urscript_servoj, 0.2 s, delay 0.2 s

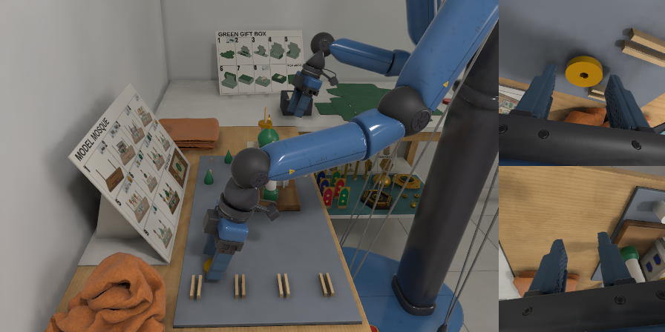R joints 9 -25 127 10 -85 -29, 348 -222 127, 32 12 -94, -34 94 0, 38. L joints 18 19 65 3 -64 -8, 598 369 37, 34 6 -94, -18 98 0, 59. Torso joints 785. Base. Camera 556 904 574, -4 -86 -51, -100 4 2
servoj([0.1634, -0.4364, 2.2228, 0.1702, -1.4796, -0.5035]) # right
rq_move(152) # right
servoj([0.3074, 0.3326, 1.1278, 0.0508, -1.1161, -0.1442]) # left
rq_move(95) # left
set_torso([0.785])
set_base([0.000, 0.000, 0.0000])

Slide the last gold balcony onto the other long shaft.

servoj([0.3096, 0.3408, 1.0882, 0.0535, -1.0848, -0.1520]) # left
rq_move(198) # left
set_base([0.000, 0.000, 0.0003])
